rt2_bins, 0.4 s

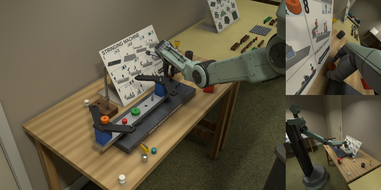R 820 2 23, 0 0 -100, 57 -82 0, 25, tips 19 26 149, 19 86 150, 8 53 89, -13 48 80. Base. Camera -418 601 895, 76 -27 -59, -33 -94 1

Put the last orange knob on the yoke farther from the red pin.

0 127 128 127 128 128 128 210 128 131 128 128 124 128 128 128 128 128 128 128 128 128 128
